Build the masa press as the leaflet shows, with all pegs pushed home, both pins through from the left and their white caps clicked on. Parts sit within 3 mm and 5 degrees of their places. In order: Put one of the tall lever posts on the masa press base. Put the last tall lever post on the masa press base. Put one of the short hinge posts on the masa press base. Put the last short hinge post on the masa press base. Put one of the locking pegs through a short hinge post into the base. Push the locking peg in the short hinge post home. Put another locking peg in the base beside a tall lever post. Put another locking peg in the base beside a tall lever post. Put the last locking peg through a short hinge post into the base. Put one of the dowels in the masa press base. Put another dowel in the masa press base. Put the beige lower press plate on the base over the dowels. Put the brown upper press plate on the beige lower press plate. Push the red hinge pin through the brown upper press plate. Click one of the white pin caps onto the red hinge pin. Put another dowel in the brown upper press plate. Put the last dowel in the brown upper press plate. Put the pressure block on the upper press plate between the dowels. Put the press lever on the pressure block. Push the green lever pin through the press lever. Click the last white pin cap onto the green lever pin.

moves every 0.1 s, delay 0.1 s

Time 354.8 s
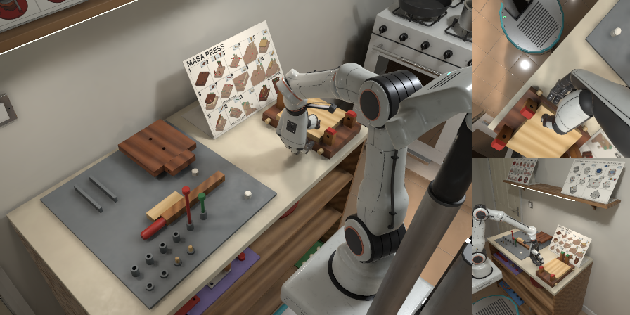C545 R568743527549558565464581454042t522536676i530599678m506601678r482600672l461602655e578628422

R500498500t500495500i500503500m500502500r500503500l500504500
R500493500t500490500i500508500m500508500r500508500l500509500
R499486501t500486500i500513500m500513500r500513500l500513500
R499479506499500501500t500483500i500516500m500516500r500516500l500515500
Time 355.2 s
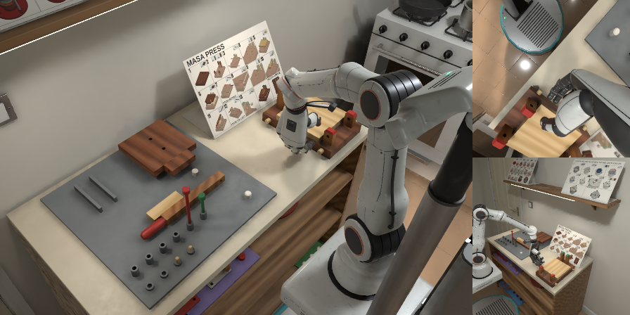C545 R568741527549558565464581454061t521526676i530608678m506608678r482608672l461612655e579627421

R499476512498501501500t500483500i500517500m500516500r500517500l500516499
R500477522498503502500t500485500i500514500m500514500r500514500l500512499
R501480531497504502500
R505488536497503502500t500496500
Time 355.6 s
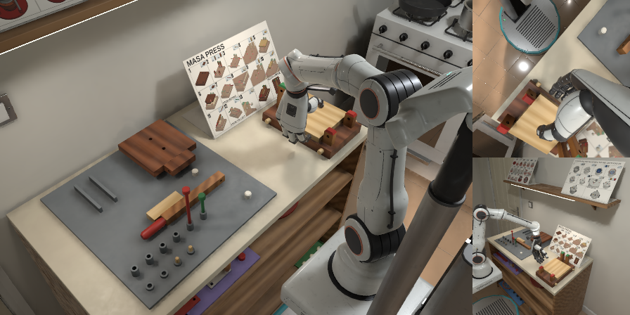C545 R567731536549562561461578452098t521507676i530626678m506627678r482627673l460629654e578629426

R509496538498501502500l500501500
R511501536499500502500
R512502533499500502500
R510503525499500501500
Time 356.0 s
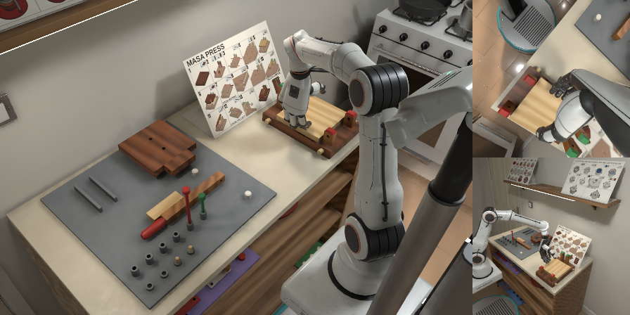C545 R571731551548567557457575449100t521506676i530627678m506627678r482628672l461629654e576634440

R506502517
R503504509
R501508502
R501509499
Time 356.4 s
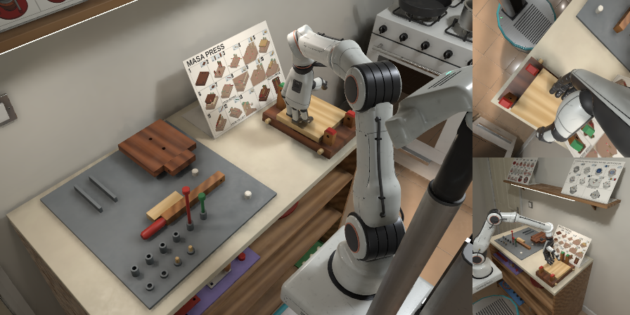C545 R573733557548567557457574449100t521506676i530627678m506627678r482628672l461629654e576636445

R501508498
R501506498
R501504499
R501499500i500503500m500504501
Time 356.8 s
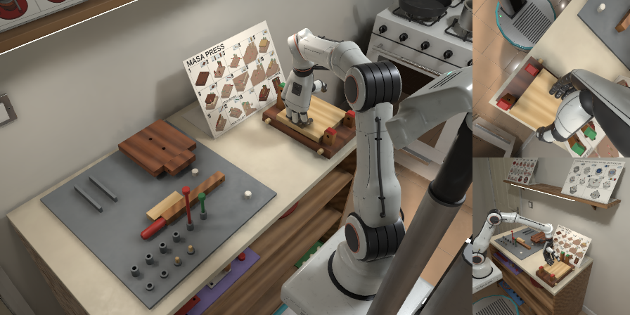C545 R573735556547567557456574449097t521506676i530624678m506624677r482628672l461629654e576636445

R502494500i500504500
R509491507m500504501
R517491516i500501500m500501500
R525495524500500500500i500499500m500499499
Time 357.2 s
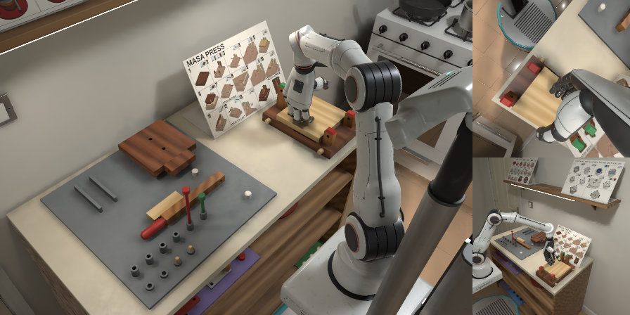C545 R577732560547567557457574449101t521506676i530628678m506629679r482628672l461629654e577637447

R528498527
R529500528m500499500
R525501525
R518503517
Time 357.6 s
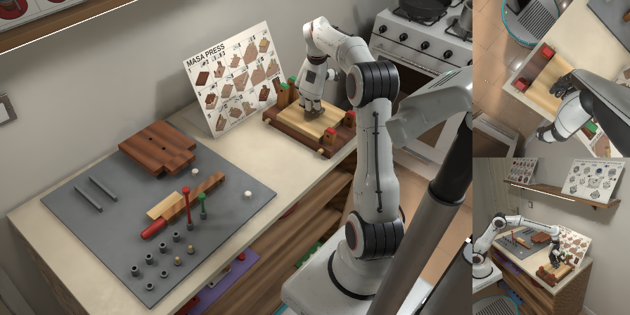C545 R588732572547568557457574448100t521506676i530627678m506627678r482628672l461629654e580643456

R510506509
R503508503
R501508500
R500507499
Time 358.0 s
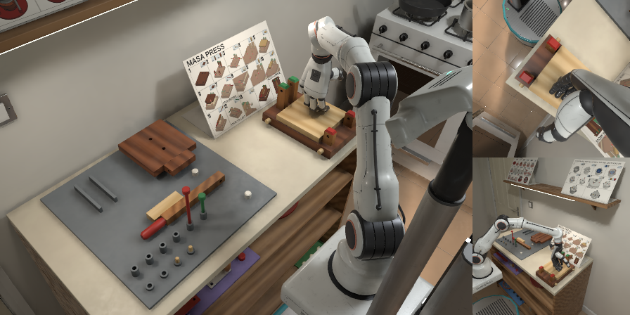C545 R590735574547568557457574448098t521506676i530625678m506625678r482628672l461629654e581645459

Ri500503500m499503500
hold
Ri499505500m499506500
Ri499506499
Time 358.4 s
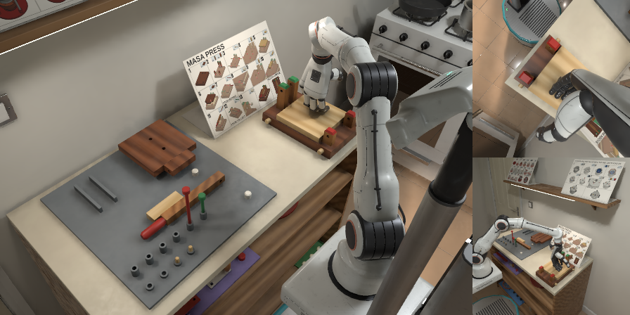C545 R590735574546568557456573448096t521506676i530624678m506623678r482628672l461629654e581645459

Ri499507499m499507500
R501504500m500508500
R500497499i500508500
R498489497m500508500
R493478492i500506500
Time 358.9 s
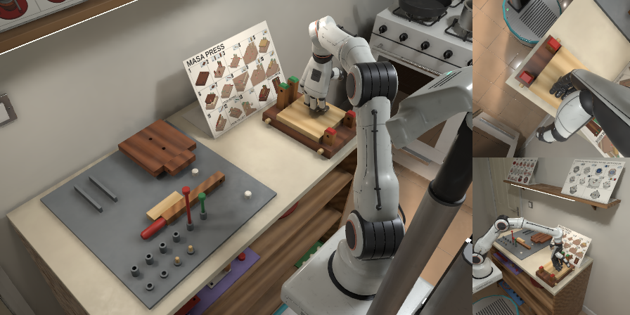C545 R590733574547568557457573448104t521506676i530631678m506631678r482628672l461629654e581644458

R487470488502501499500i500499500m500498500
R478473481502501499500i500496500m500496500
R470480475501501498500i500496500m500496500
R466485471501501498500
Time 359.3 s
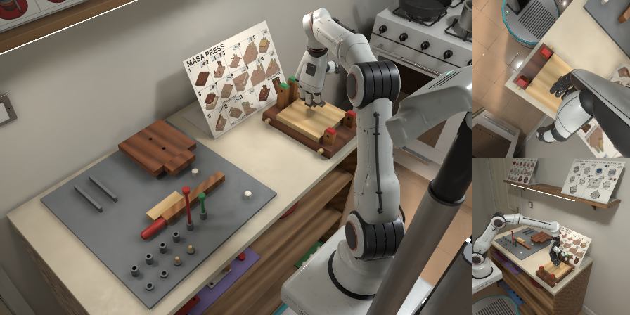C545 R582723567548566558458575450101t521506676i530628678m506628678r482628672l461629654e578639450

R464488468502502498500i500499500
R463490467
R462491469501501499500
R462492470501501499500
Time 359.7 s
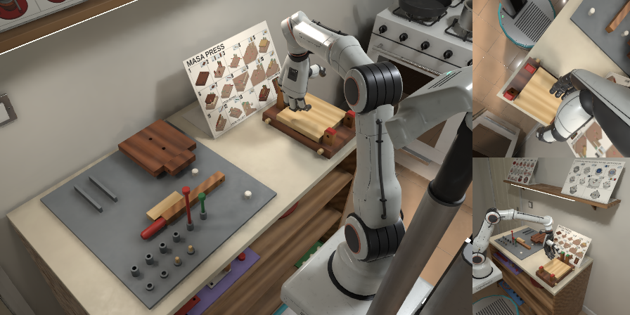C545 R565718554551562559459578453101t521506676i530628678m506628678r482628672l461629654e574633439

R462494471501502499500
R459497475501501499500
R456500482501500499500
R453501485501500499500
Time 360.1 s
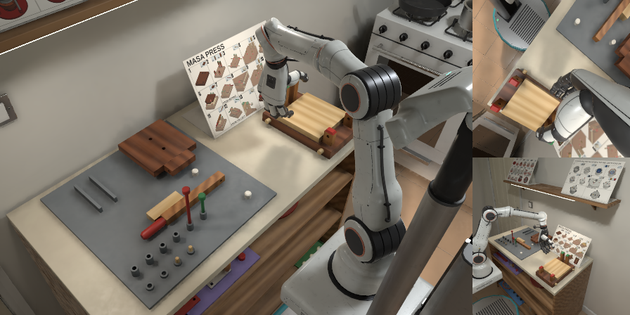C545 R547716543553560560460580455101t521506676i530628678m506628678r482628672l461629654e570632434

R453501487
R453502487501500499500
R454502486502500499500
R457502486
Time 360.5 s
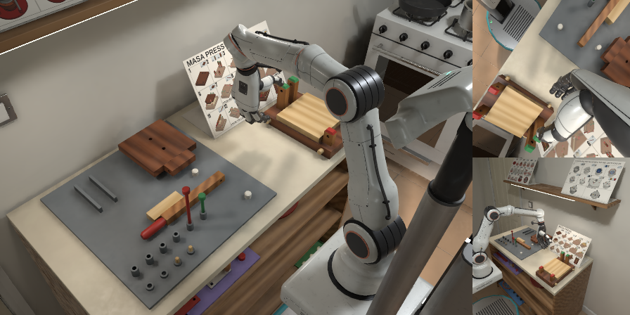C545 R527717537555557561462582457101t521506676i530628678m506628678r482628672l461629654e562635436

R460501488501500500500
R468501490501499499500
R478501493
R490500496
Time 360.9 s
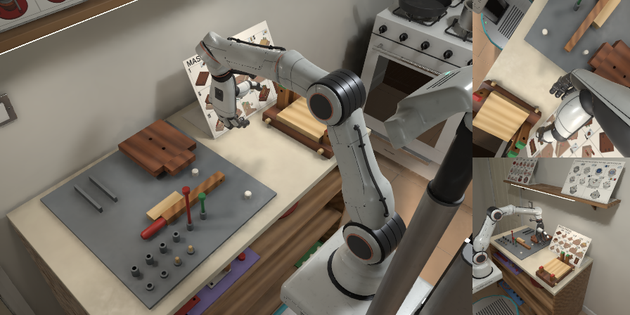C545 R512718533555556562463583458101t521506676i530628678m506628678r482628672l461629654e555638437

hold
R501499500
hold
hold
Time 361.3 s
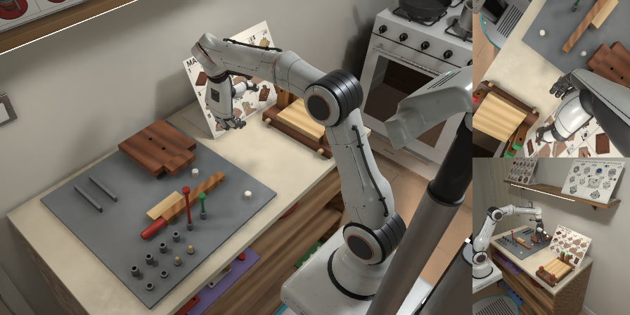C545 R511718533555556562463583458101t521506676i530628678m506628678r482628672l461629654e554638437

B500504500
B500513500
B501524500
B501535500
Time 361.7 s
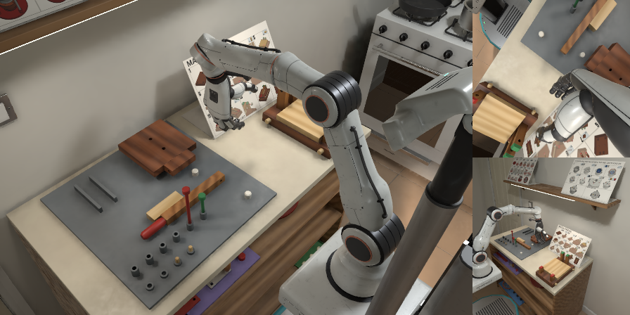C545 R508718530555556562463583458101t521506676i530628678m506628678r482628672l461629654e551638434

B501544500
B501552500
B501559500
B501563500
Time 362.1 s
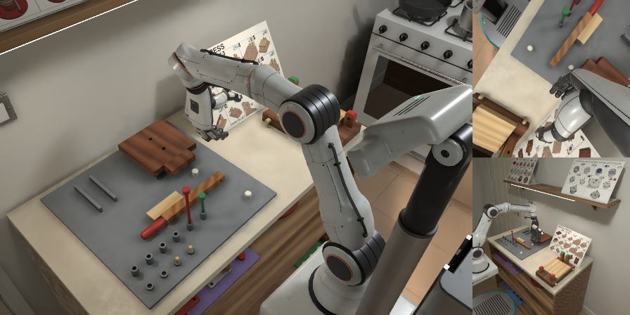C545 R492718515555556562463583458101t521506676i530628678m506628678r482628672l461629654e535638419

B501567500
B502567500
B502568500
B501565500
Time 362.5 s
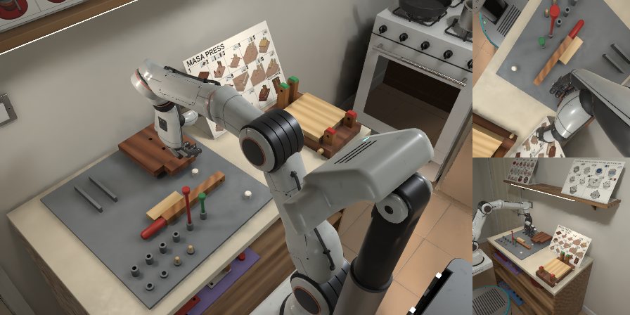C545 R470718494555556562463583458101t521506676i530628678m506628678r482628672l461629654e514638399

B501562500
B501558500
B501550500
B501541500
